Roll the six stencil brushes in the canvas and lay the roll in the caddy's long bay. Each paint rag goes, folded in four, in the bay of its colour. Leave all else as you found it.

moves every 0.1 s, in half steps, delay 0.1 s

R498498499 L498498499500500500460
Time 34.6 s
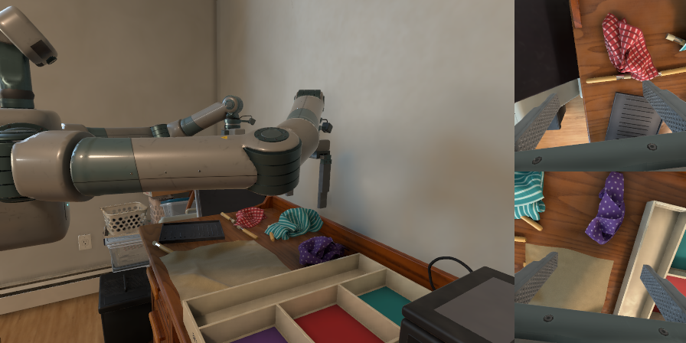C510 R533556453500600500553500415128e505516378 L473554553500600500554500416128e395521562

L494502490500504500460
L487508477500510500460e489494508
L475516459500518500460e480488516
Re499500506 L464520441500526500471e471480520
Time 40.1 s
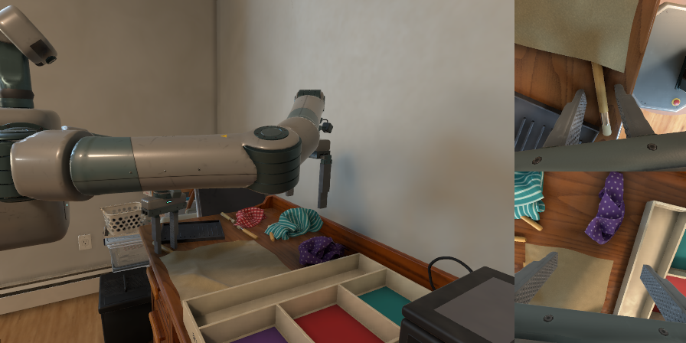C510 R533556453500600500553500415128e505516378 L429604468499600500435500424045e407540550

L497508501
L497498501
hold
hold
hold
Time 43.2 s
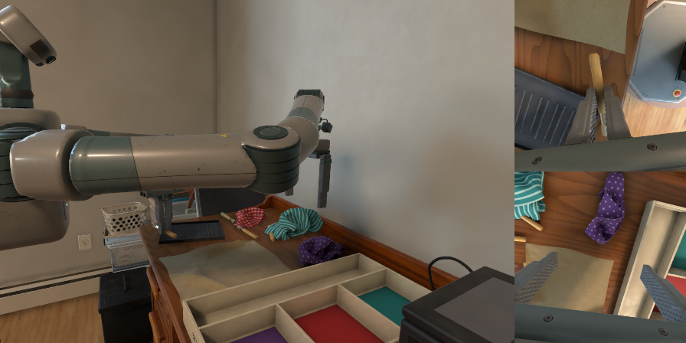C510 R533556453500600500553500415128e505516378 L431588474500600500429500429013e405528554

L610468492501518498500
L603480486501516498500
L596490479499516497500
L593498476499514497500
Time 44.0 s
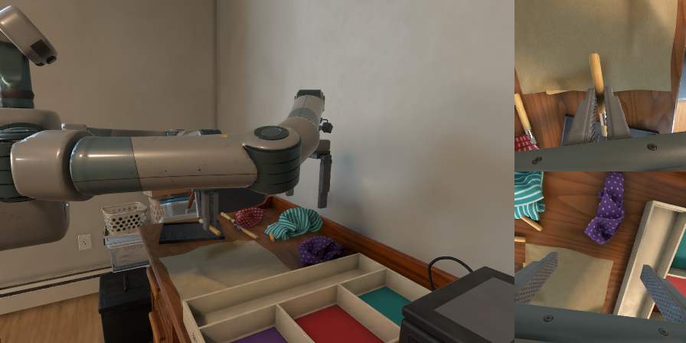C510 R533556453500600500553500415128e505516378 L469584466499600500417499444013e422524536

L590508456499512497500
L579508459499512497500
L559506466
L544506474502506496500
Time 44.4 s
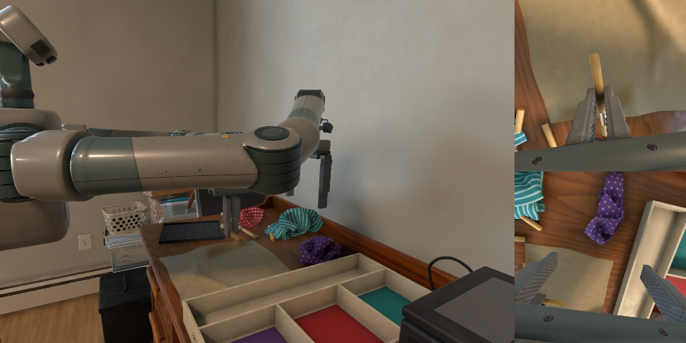C510 R533556453500600500553500415128e505516378 L484586458499600500413499450013e429524523

L524504486
hold
hold
hold
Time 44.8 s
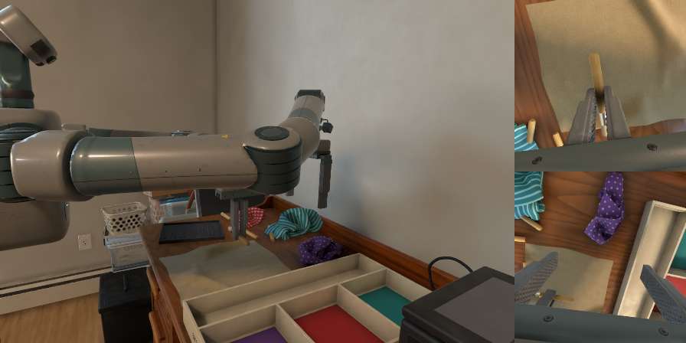C510 R533556453500600500553500415128e505516378 L487586456500600501412500452013e431524520

L503524490498500499500
L511552481
L513572475e508542473
L515570476e509536471
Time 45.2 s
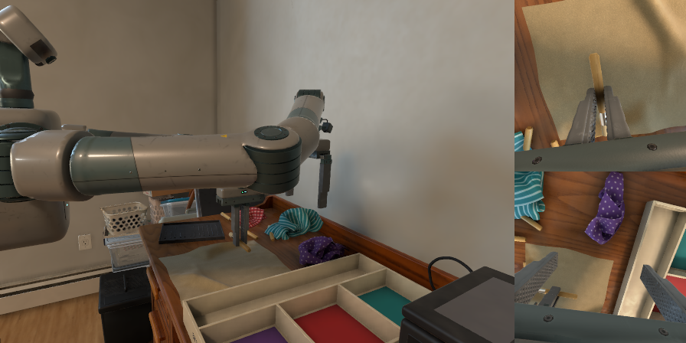C510 R533556453500600500553500415128e505516378 L489592454500600500412500452013e431527518

L509546487
L503520495
hold
hold
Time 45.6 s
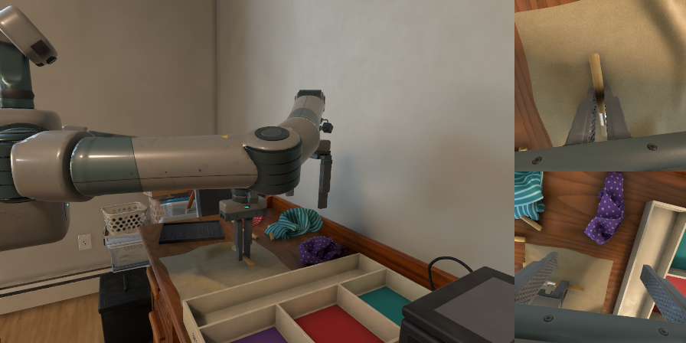C510 R533556453500600500553500415128e505516378 L490600452500600500412500452013e432532515

hold
L498498499
L498500499
hold
L497504501
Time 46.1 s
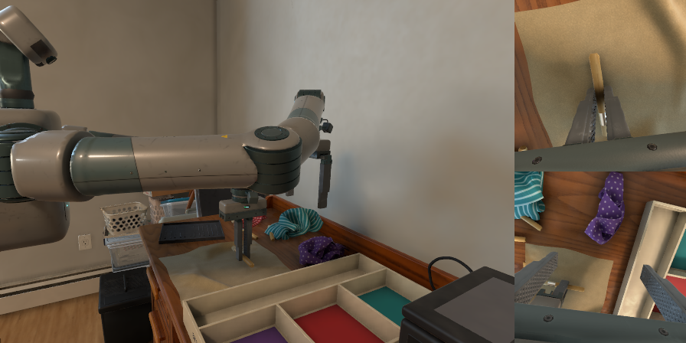C510 R533556453500600500553500415128e505516378 L490600452500600500412500452013e432532515

L497504501
L496506503
L499506502
L497508501
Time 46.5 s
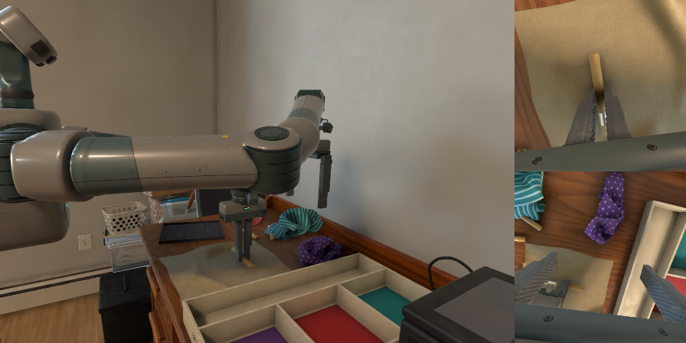C510 R533556453500600500553500415128e505516378 L490601452500600500412500452013e432533515

L498508499
L497508501
L497508501
L499508502
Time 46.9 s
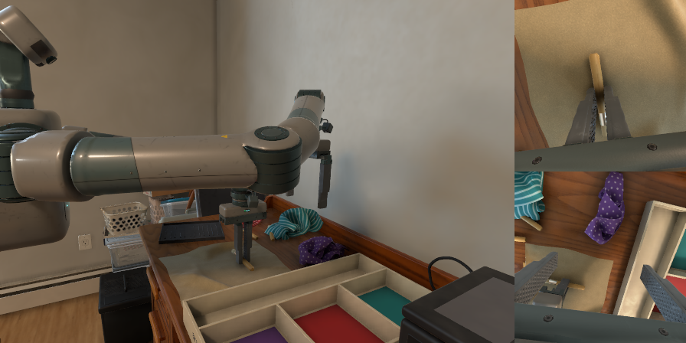C510 R533556453500600500553500415128e505516378 L490603452500600500412500452013e432534514

L497498501
hold
hold
hold
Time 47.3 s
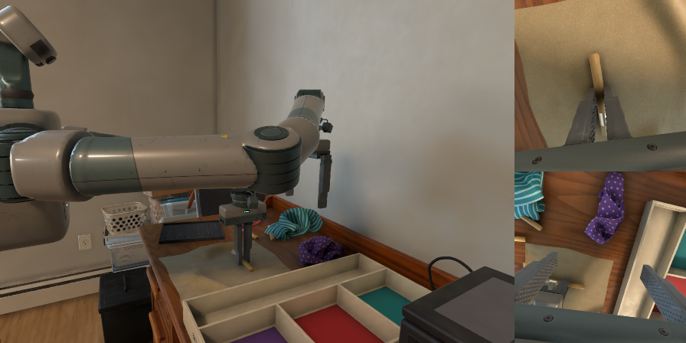C510 R533556453500600500553500415128e505516378 L490604452500600500412500452013e432534514

hold
hold
L497498501500500500521
L497496501
hold
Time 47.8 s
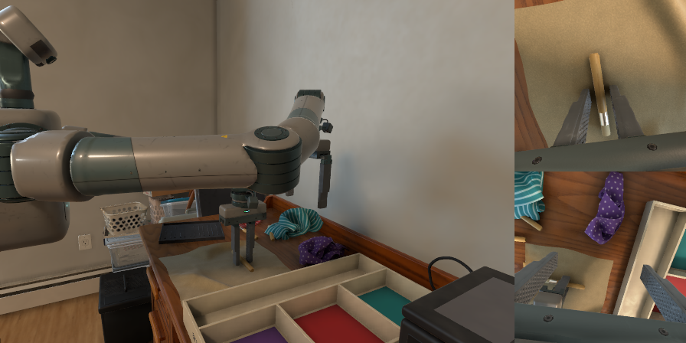C510 R533556453500600500553500415128e505516378 L490603452500600500412500452034e432534514

L497494501
hold
hold
hold
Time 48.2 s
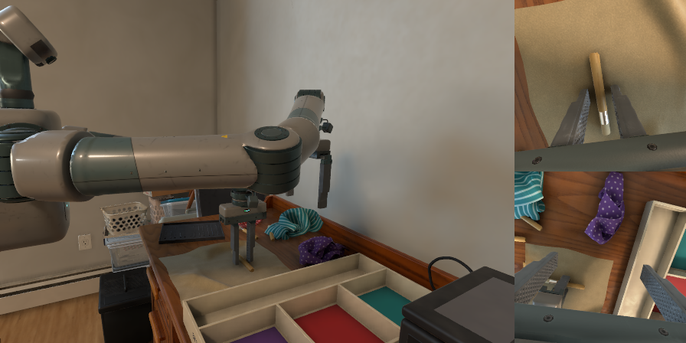C510 R533556453500600500553500415128e505516378 L490603452500600500412500452034e432533515

hold
L497478501
L497458501
L496448503502492501500
L495458504502484501500
L493470508500472500500
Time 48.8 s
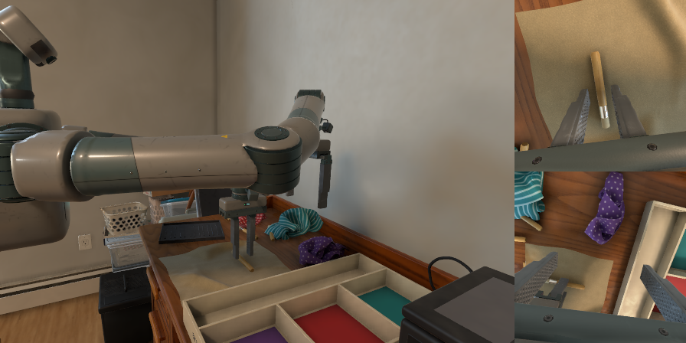C510 R533556453500600500553500415128e505516378 L490596452500600500414500449034e433529515

L494482511500462500500
L493488512500458500500
L492490511500456500500
L491492513500456500500
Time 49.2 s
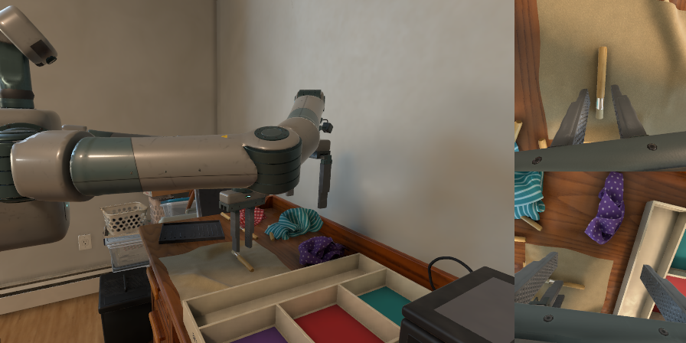C510 R533556453500600500553500415128e505516378 L490593454500600501426500433034e432529516

L491492516500456500500e497496510
L494492519500456500500
L494492519500454500500
L493492521500454500500
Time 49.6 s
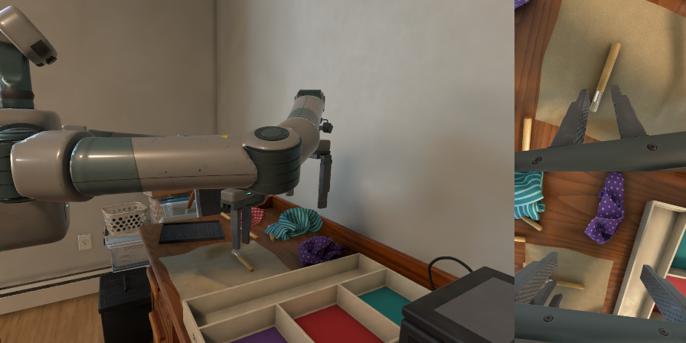C510 R533556453500600500553500415128e505516378 L489592457500600501450500413034e431528519

L492494523500456500500
L490494526500456500500
L490496526500456500500
L491494529500456500500
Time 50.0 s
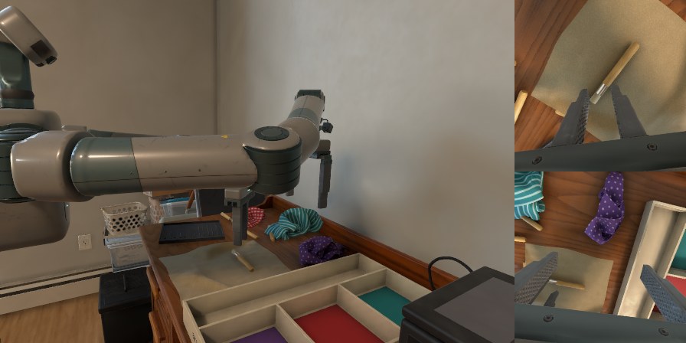C510 R533556453500600500553500415128e505516378 L487591461500600500477500403034e429529523

L492496532500456500500
L492496535500456500500
L492496535500456500500e487498523
L490496538500456500500
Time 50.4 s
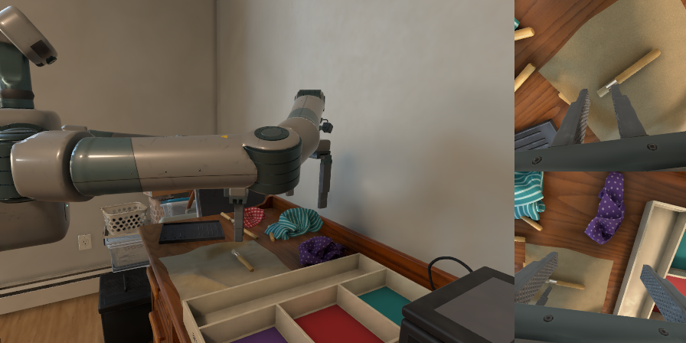C510 R533556453500600500553500415128e505516378 L486590467499600500506500400034e426529528

L490496540500456500500
L489496542500456500500
L490496543500454500500
L491498545500454500500
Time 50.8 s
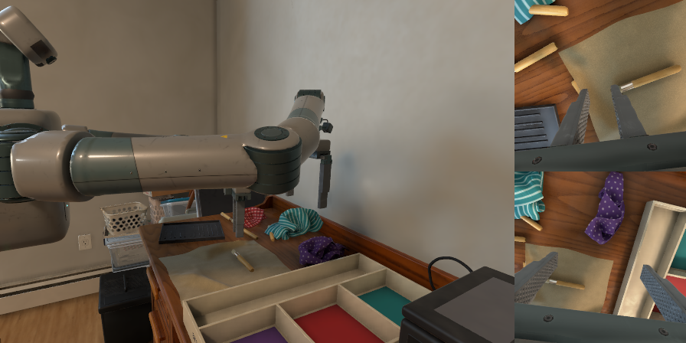C510 R533556453500600500553500415128e505516378 L485590474499600500530500405034e424529532

L490500547500456500500
L491500545500460500500
L491498541500466500500
L493498533500472500500
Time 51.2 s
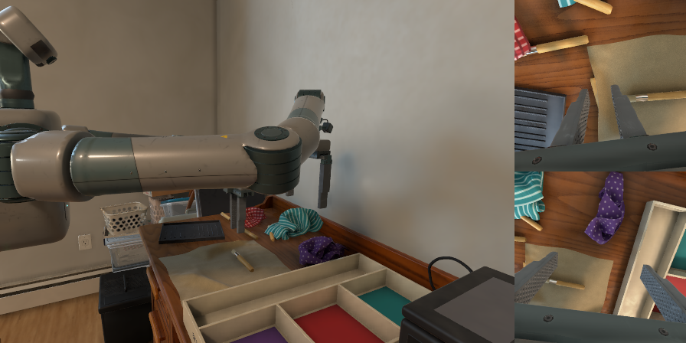C510 R533556453500600500553500415128e505516378 L484590482499600500556500417034e420530537

L494498524500480500500
L495498513
hold
hold
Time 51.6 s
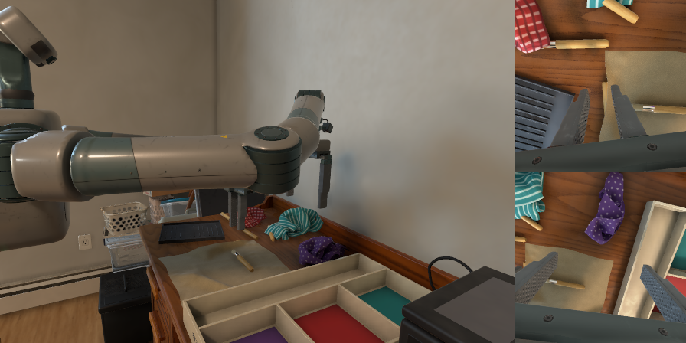C510 R533556453500600500553500415128e505516377 L483590487499600500567500426034e418530540

hold
L499510515501502498496
L500524530501506498500
L501544539501508498500e485522515
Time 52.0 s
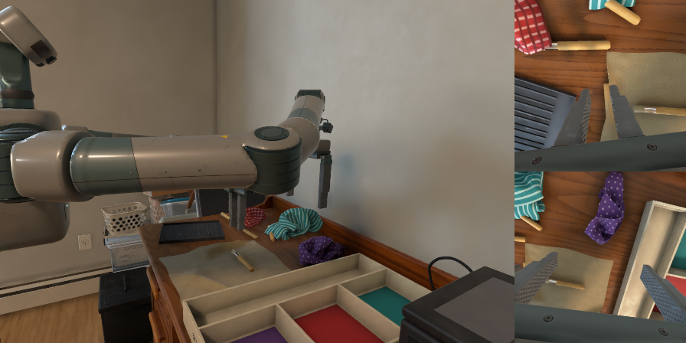C510 R533556453500600500553500415128e505516377 L483591488500600500566500425030e417531541

L504558539500510500500e487524511
L503560527
L503548515
L501528507
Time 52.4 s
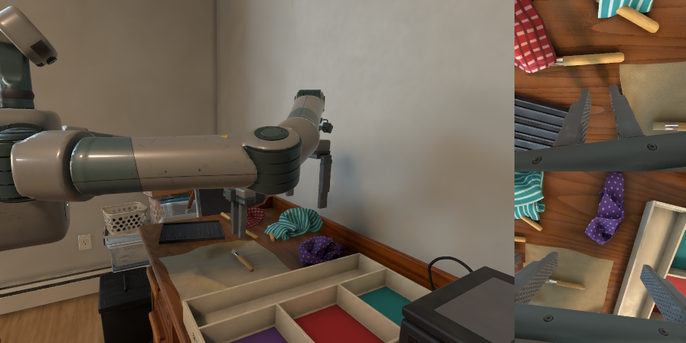C510 R533556453500600500553500415128e505516377 L484602494499600500563500422030e415536543

L499512502
hold
hold
L500498496
L502498492
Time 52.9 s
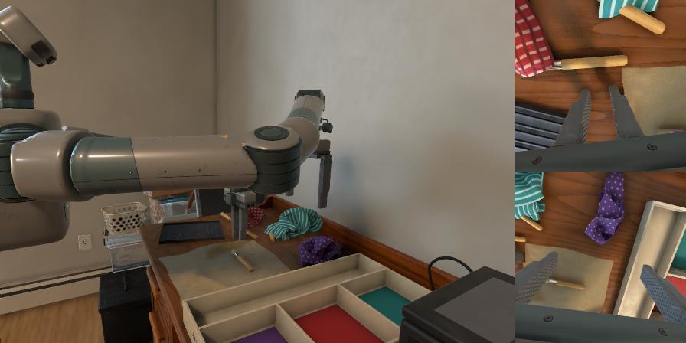C510 R533556453500600500553500415128e505516377 L484604495500600500563500422030e415537543

L506498485
L510498482
L510496478499502497500
L511496476
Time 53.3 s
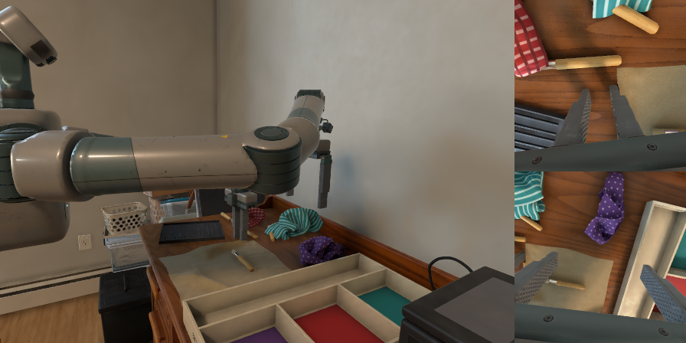C510 R533556453500600500553500415128e505516377 L486604492500600500563500422030e417537540

L511496476
L508496477
L496496477
L484496480
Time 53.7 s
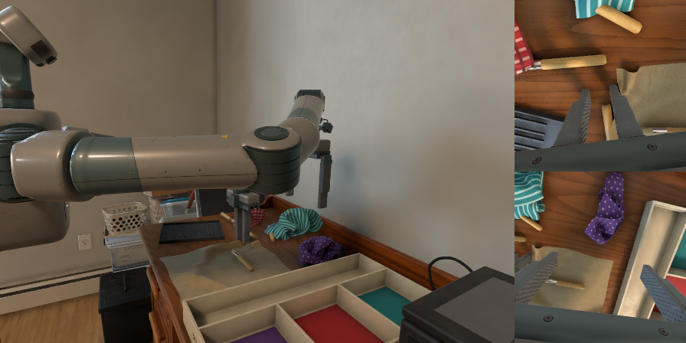C510 R533556453500600500553500415128e505516377 L488603488501600500562500421030e419537537

L476498482
L474500486
L476500485
L478498486
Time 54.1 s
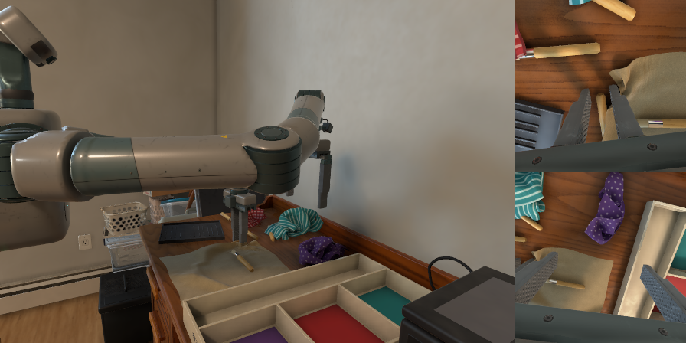C510 R533556453500600500553500415128e505516378 L485603485501600500562499422030e418538538

L482498488
L487498491
hold
hold
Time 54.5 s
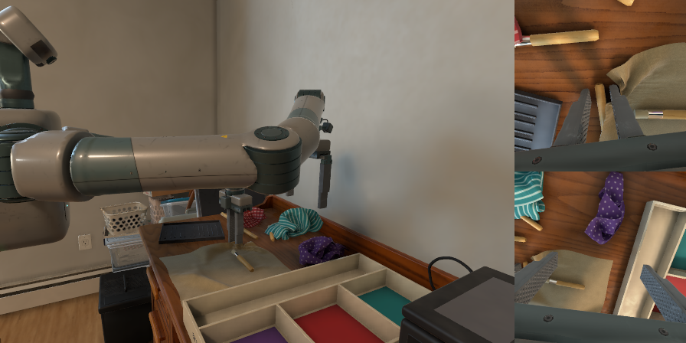C510 R533556453500600500553500415128e505516378 L482603482501600500562499421030e418538539

hold
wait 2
L496500500499500502494
L496502500
hold
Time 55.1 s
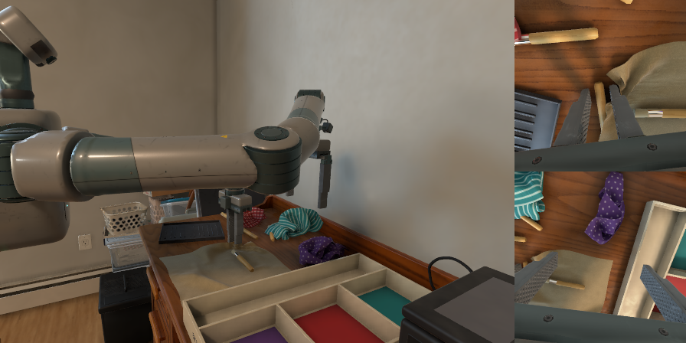C510 R533556453500600500553500415128e505516378 L481603482500600500562500421024e418538538

L497500501502500501494
hold
L497498501500500500494
hold
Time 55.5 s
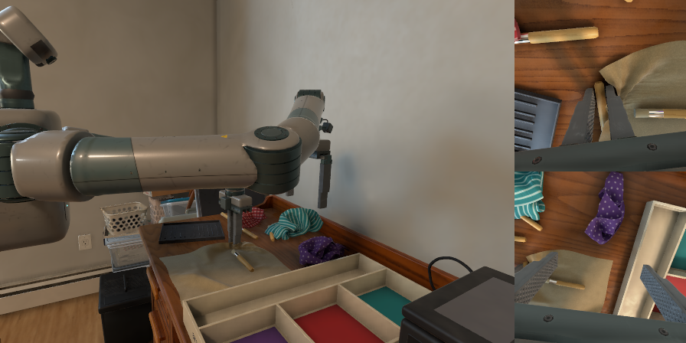C510 R533556453500600500553500415128e505516378 L481604482499600500562501421018e418538538

L497500501500500500495
hold
hold
hold
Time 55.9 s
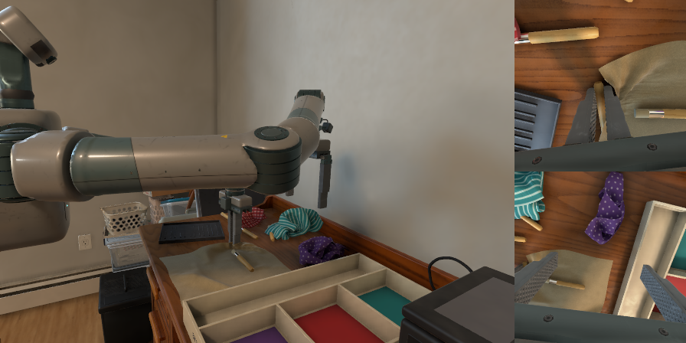C510 R533556453500600500553500415128e505516378 L481604482499600500562501421013e418538538

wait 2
L500496504498506499500
L500494512498514499500
L501492519499522497500
L500490521501530498500
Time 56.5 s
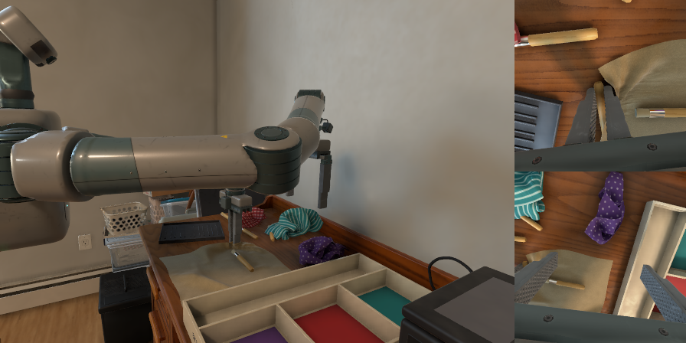C510 R533556453500600500553500415128e505516378 L482603483499600499557500418013e417538539

L500488521501536498500
L500486516500542500500e499482506
L501484514500544500500
L501480510500544500500
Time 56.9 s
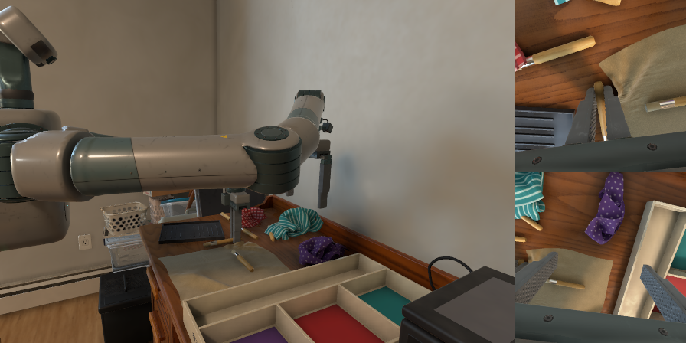C510 R533556453500600500553500415128e505516378 L482602487500600500537500407013e416535541

L500478504500542500500
L499474497500542500500
L501468487500544500500
L504462477500544500500
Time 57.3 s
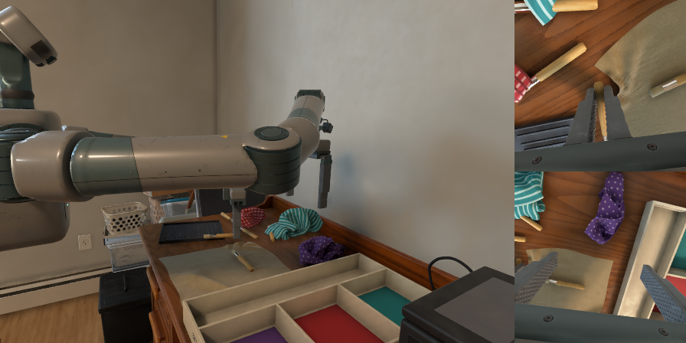C510 R533556453500600500553500415128e505516378 L483598487500600500513500401013e417533541

L505456466500544500500
L507456458500544500500
L507460449501544498500
L507468447500544500500
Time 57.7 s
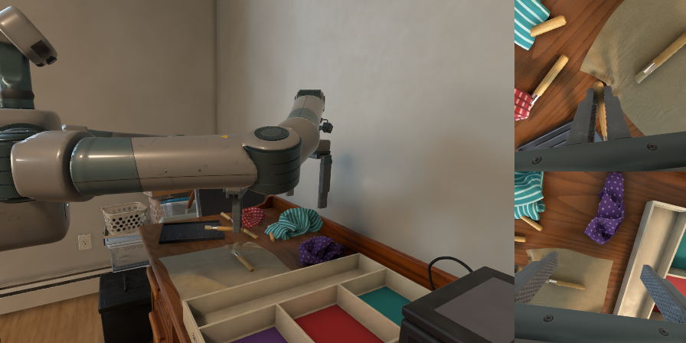C510 R533556453500600500553500415128e505516378 L484590481500600500481500402013e421527536

L509478446500544500500
L510488444500542500500e529486456
L510498440499542497500
L509502434499544497500
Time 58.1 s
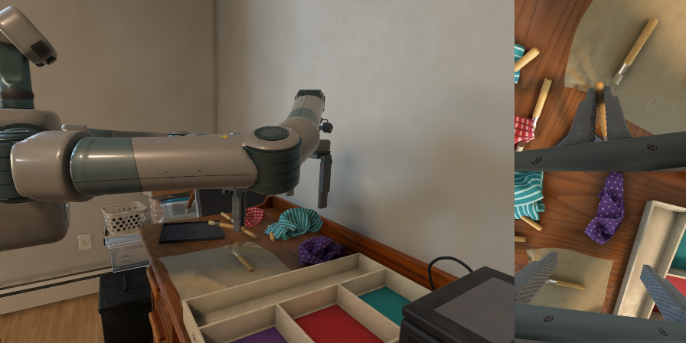C510 R533556453500600500553500415128e505516378 L487587470500600500455500411013e426525528

L506506430500544500500
L506508423500544500500
L506514419500544500500
L507518417499542497500
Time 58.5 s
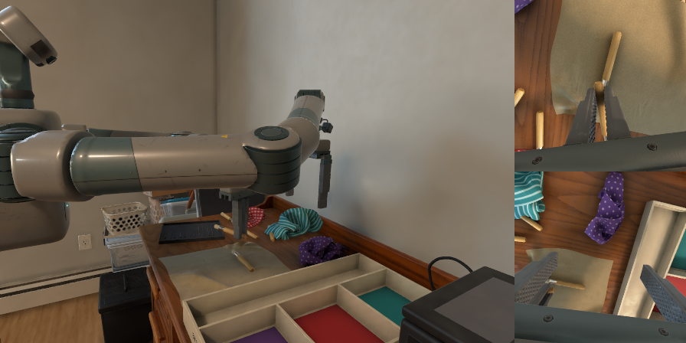C510 R533556453500600500553500415128e505516378 L488588459500600500434500425013e430525521

L508522420499540497500
L505522428499534497500
L504520443500528500500
L502516458500520500500
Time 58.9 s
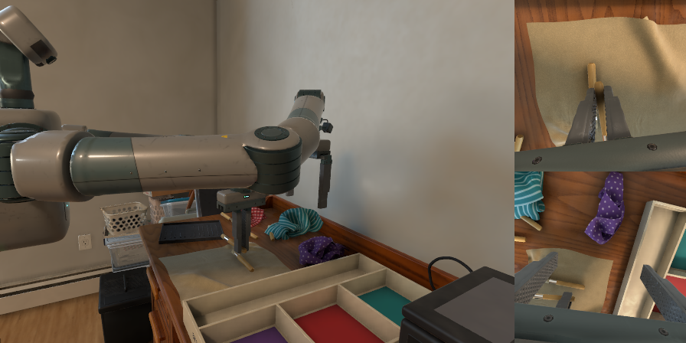C510 R533556453500600500553500415128e505516378 L490592443500600500416500446013e435528507

L499508477
L499502490
hold
hold
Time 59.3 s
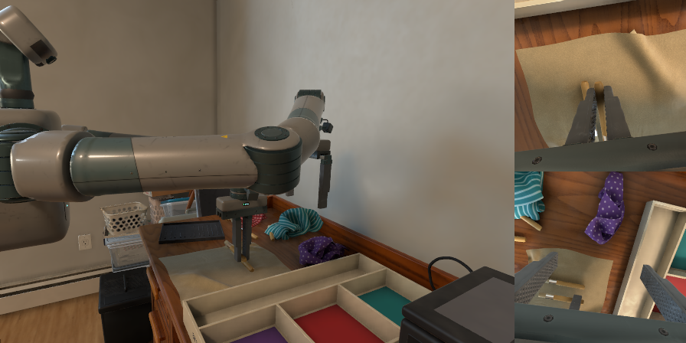C510 R533556453500600500553500415128e505516378 L490594438500600500413500451013e436529504

hold
L495508502
L491518504500502500500
L490530506
L490536506e498516504
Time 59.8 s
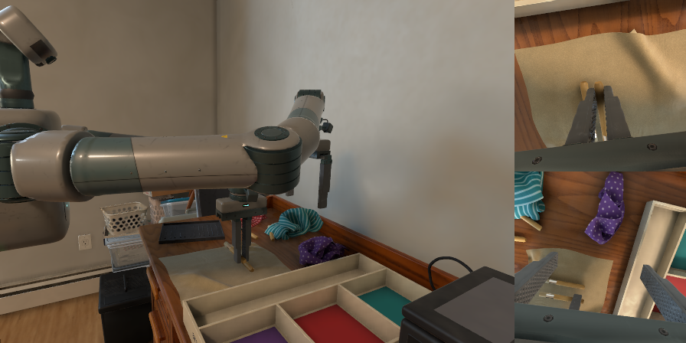C510 R533556453500600500553500415128e505516378 L490596439500600500412500452013e436531505

L490534506
L491528504
L493516501500500500500
hold
